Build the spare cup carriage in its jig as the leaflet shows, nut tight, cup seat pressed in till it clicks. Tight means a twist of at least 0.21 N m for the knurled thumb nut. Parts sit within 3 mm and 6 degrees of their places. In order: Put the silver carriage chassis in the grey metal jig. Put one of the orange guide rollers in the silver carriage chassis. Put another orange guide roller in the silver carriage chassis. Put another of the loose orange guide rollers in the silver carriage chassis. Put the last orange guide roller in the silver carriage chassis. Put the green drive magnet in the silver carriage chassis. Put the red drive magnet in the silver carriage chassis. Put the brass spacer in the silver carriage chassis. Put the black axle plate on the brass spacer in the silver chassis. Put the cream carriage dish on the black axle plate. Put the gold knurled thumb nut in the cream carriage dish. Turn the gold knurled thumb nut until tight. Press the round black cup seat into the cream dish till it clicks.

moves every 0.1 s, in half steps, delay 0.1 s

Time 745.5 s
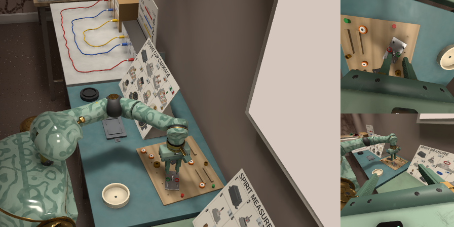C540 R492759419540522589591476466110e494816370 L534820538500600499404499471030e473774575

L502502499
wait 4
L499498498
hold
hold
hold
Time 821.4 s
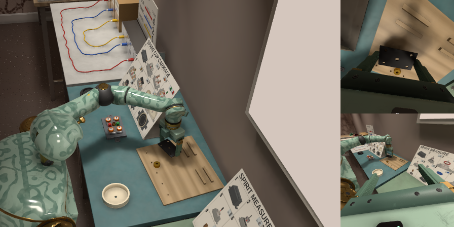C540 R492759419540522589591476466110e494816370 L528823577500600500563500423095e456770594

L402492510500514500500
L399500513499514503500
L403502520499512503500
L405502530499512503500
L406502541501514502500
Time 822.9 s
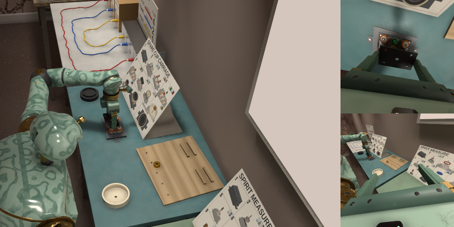C540 R492759419540522589591476466110e494816370 L463823612500600500532500405095e390775610

hold
hold
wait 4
L499498498
hold
hold
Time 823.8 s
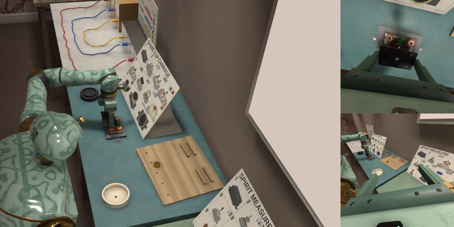C540 R492759419540522589591476466110e494815370 L462823613500600500532500405095e390775610

hold
L516502505
L531504509499502503500
L528506506
L515508503
L505512502
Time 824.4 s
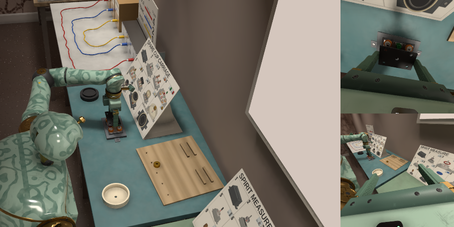C540 R492759419540522589591476466110e494815370 L467825615498600500531500405095e396775611

L501514502
L500520500
L499524498
L499520498
L500516500
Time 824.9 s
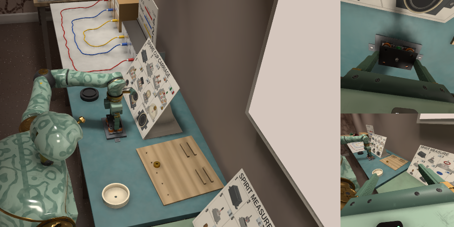C540 R492759419540522589591476466110e494815370 L468829615499600500531500405095e396775611

hold
hold
L500502500
L500488500
L500476500
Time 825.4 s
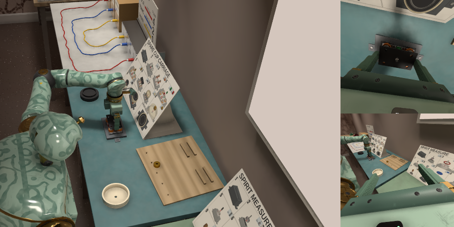C540 R492759419540522589591476466110e494816370 L468829615498600500531500405095e397775611

L497468499
L500480500
L500494500
L500498500
hold
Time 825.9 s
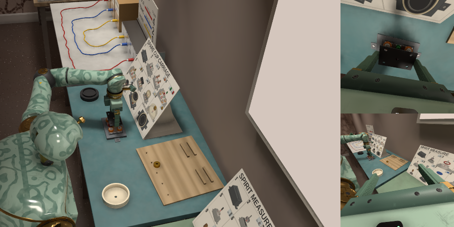C540 R492759419540522589591476466110e494815370 L468824615499600500531500405095e397775611

L500500500
L500508500
L500516500498500501500
L500522500
L500524500
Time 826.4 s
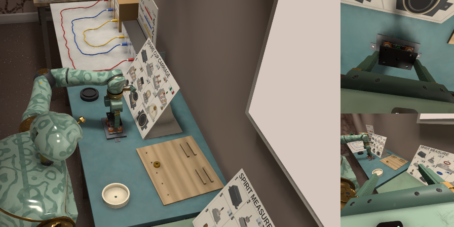C540 R492759419540522589591476466110e494815370 L468827615498600499531499405095e397775611

L500522500
L500516500
L500516500
hold
hold
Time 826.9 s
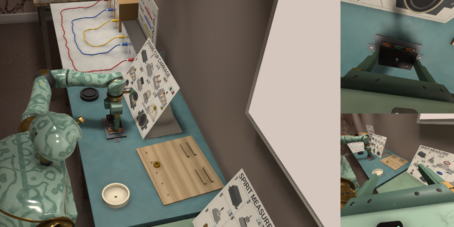C540 R492759419540522589591476466110e494816370 L468829615498600499531500405095e397776611

L500500500
L500486500
L500474500
L499468498
L500480500
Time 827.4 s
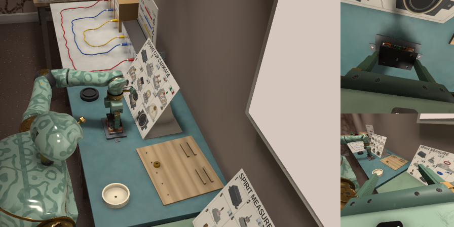C540 R492759419540522589591476466110e494815370 L468826615499600499531499405095e397775611

hold
hold
hold
L497506499502500499500
L497516499503500496500
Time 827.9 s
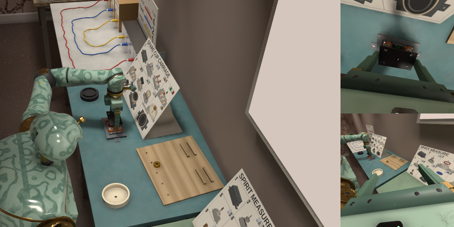C540 R492759419540522589591476466110e494815370 L468824615499600499531500405095e397775611

L498524501
L500526500
L499522498
L499516498
L499516498
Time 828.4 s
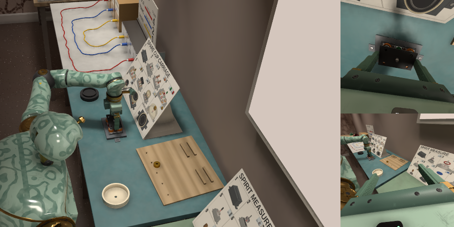C540 R492759419540522589591476466110e494815370 L467829615500600501531500405095e396776611

hold
hold
L499502498
L500488500
L500474500
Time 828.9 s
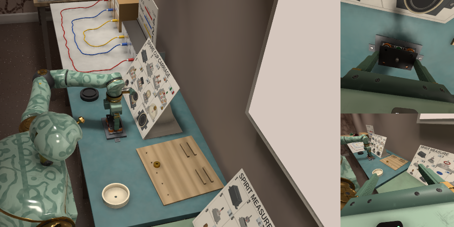C540 R492759419540522589591476466110e494816370 L468829615500600500531500405095e396776611

L500468500
L500480500
hold
hold
hold
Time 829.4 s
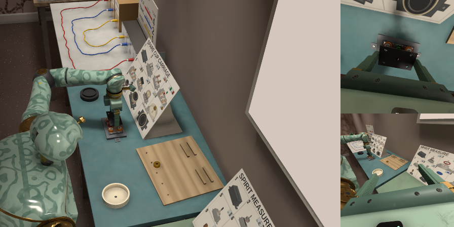C540 R492759419540522589591476466110e494815370 L468824615500600500531500405095e396775611

L497506499
L496516497
L497520499
L499516498
hold
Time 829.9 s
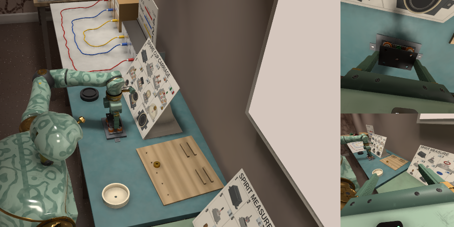C540 R492759419540522589591476466110e494815370 L467828615500600500531500405095e395776611

L500502500
hold
hold
L499506498
L500512500
